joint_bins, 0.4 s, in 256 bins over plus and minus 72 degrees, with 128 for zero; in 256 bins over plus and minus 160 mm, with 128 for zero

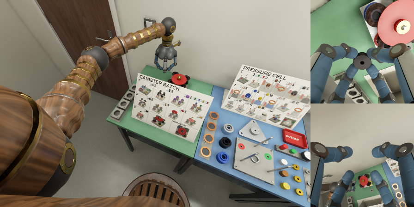R joints 52 116 -48 93 82 -95 -144, 745 -254 1682, 77 0 -64, -63 -19 -75, 60, tips 0 -40 179, 39 0 178, 0 40 179, -39 0 179. L joints 29 75 -80 69 73 -94 140, 833 186 1005, 0 0 -100, 20 -98 0, 32, tips 0 26 178, 26 0 178, 0 -25 177, -25 0 177. Torso joints 408. Base. Camera 108 21 1641, 54 18 -82, 31 -95 0

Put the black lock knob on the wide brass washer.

128 128 128 128 128 128 128 78 128 128 128 128 128 128 128 128 128 128 128 128 117 129 130 123 127 127 135 22 128 128 128 128 128 128 128 128 128 128 128 128 127 128 128 128
